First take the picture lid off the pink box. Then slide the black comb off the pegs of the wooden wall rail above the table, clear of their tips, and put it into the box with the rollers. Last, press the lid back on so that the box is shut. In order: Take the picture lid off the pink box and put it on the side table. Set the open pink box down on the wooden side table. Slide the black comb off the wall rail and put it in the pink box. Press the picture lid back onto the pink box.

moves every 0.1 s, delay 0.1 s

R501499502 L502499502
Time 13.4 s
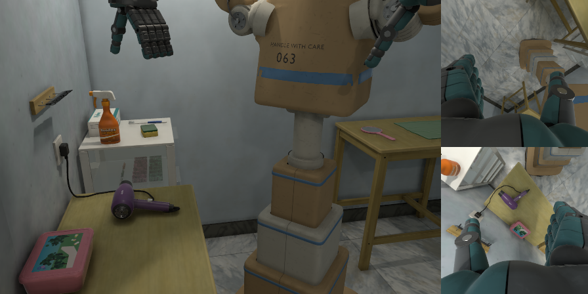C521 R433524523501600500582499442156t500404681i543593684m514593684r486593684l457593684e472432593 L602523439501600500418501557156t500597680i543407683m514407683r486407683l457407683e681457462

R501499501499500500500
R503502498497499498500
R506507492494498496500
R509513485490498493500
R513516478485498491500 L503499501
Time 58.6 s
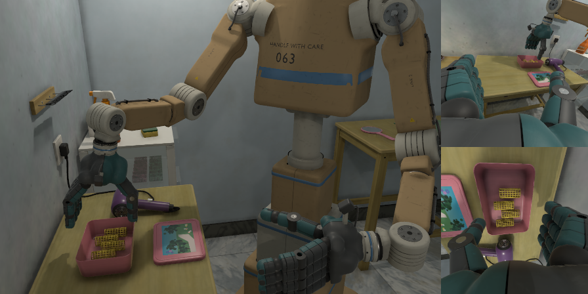C521 R414625462480598499403480486124t500421681i543571684m514571684r486571684l457571684e471568534 L523613404401508513511484598156t500597680i543406684m514406684r486406684l457406684e626583466

R477480516500503518500t500509499i500489500m500489500r500489500l500489500
R478479517500503519500t500510500i500489500m500489500r500489500l500489500
R479479518500503519500t500511500i500489500m500489500r500489500l500489500
R481478519500503519500t500511500i500489500m500489500r500489500l500489500
R483477519500504519500t500511500i500489500m500489500r500489500l500489500
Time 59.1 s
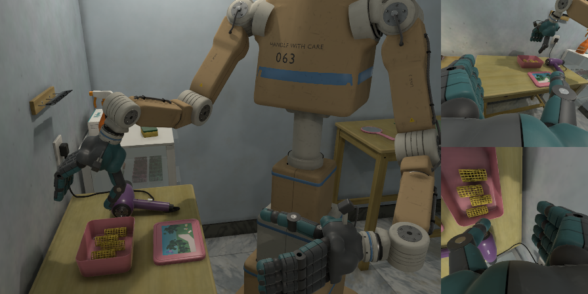C521 R401614471448585500415448491095t500434681i543554684m514554684r486554684l457554684e476575542 L523613404401508513511484598156t500597680i543406684m514406684r486406684l457406684e626583466

R485475520499504519500t500511500i500488500m500488500r500488500l500488500
R486472521499503519500t500511500i500489500m500489500r500489500l500489500
R489470523500503519500t500511500i500495500m500495500r500495500l500495500
R491468524500504519500t500511500i500496500m500496500r500496500l500496500
R494466525499504519500t500512499
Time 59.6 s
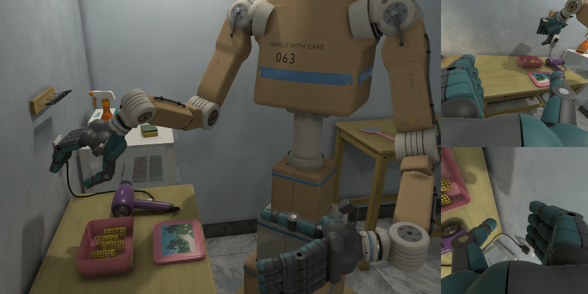C521 R393600482423563504437423496067t500448681i543541684m514541684r486541684l457541684e484581550 L523613404401508513511484598156t500597680i543406684m514406684r486406684l457406684e626583466

R497463526500504519500t500508499i500494499m500494499r500494499l500494499
R499461528500504519500t500501499i500499499m500499499r500499499l500499499
R501459529500504520500t500501500
R504459530500505519500t500503500i500502500m500502500r500502500l500502500
R507458530500505519500
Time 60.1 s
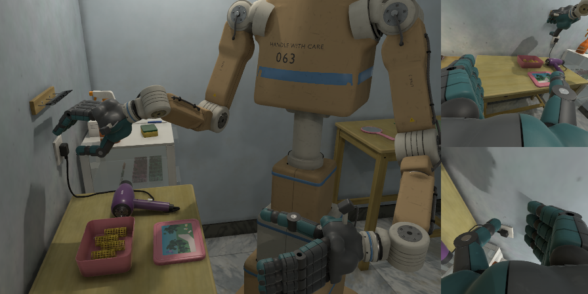C521 R392579497406533509467406500057t500455680i543538683m514538683r486538683l457538683e492587559 L523613404401508513511484598156t500597680i543406684m514406684r486406684l457406684e626583466

R507459529500505518500
R507462528501505517500
R506470522501504513500t500501500
R505479515500502509500
R503488509500502505500
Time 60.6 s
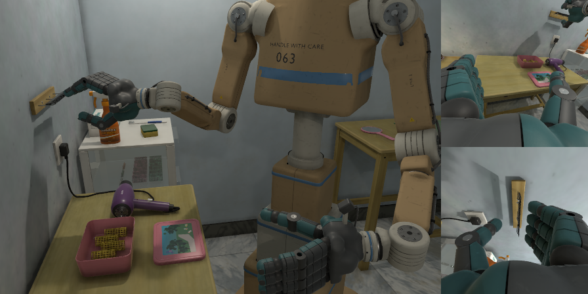C521 R395560510401506516494400501055t500458680i543539683m514539683r486539683l457539683e497589566 L523613404401508513511484598156t500597680i543406684m514406684r486406684l457406684e626583465

hold
hold
hold
hold
hold
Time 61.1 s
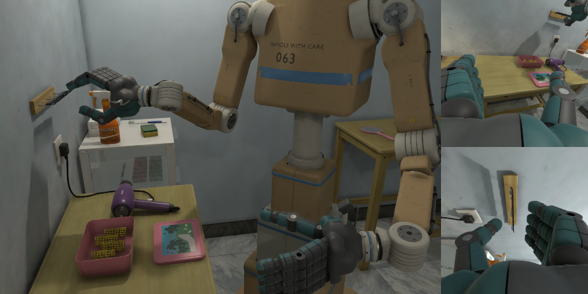C521 R395558512402503517497400501055t500458680i543539683m514539683r486539683l457539683e498589566 L523613404401508513511484598156t500597680i543406684m514406684r486406684l457406684e626583465

hold
R501498500
hold
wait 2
R494500503500496502500t500505500i500495500m500495500r500495500l500495500
R486500505500492504500t500511500i500490500m500490500r500490500l500490500
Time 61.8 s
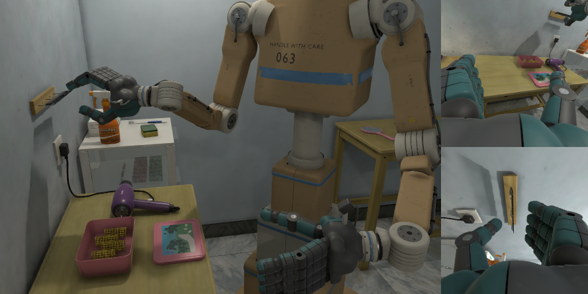C521 R395558511401503516497400501055t500458680i543538683m514538683r486538683l457538683e497589567 L523613404401508513511484598156t500597680i543406684m514406684r486406684l457406684e626583465

R479501508500489505500t500506499i500498500m500498500r500498500l500498500 L500498502
R477502508500487506500t500501500i500499500m500499500r500499500l500499500
R480502507501489505500t500504500i500496500m500496500r500496500l500496500
R485501504501492503500i500495500m500495500r500495500l500495500
R489499501500495502500i500495500m500495500r500495500l500495500
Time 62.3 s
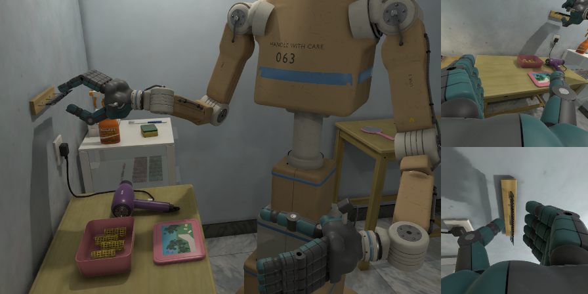C521 R384559514400494498506400501041t500465680i543531683m514531683r486531683l457531683e487585586 L523613404401508513511484598156t500597680i543406684m514406684r486406684l457406684e626583465

R489498500500497501500t500504500i500495500m500495500r500495500l500495500
R490497499t500504500i500495500m500495500r500495500l500495500
R491498499t500504500i500495500m500495500r500495500l500495500
R495498500t500504500i500495500m500495500r500495500l500495500
R499498501t500504500i500495500m500495500r500495500l500495500
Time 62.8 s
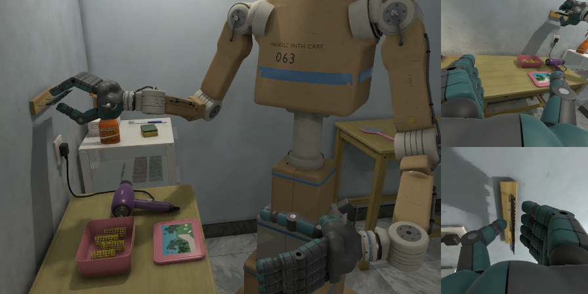C521 R378559513400493494507400501028t500470680i543524683m514524683r486524683l457524683e482583588 L523613404401508513511484598156t500597680i543406684m514406684r486406684l457406684e626583465

Rt500504500i500495500m500495500r500495500l500495500
Rt500504500i500495500m500495500r500495500l500495500
Rt500504500i500496500m500496500r500496500l500496500
Rt500504500i500495500m500495500r500495500l500495500
Rt500504500i500496500m500496500r500496500l500496500
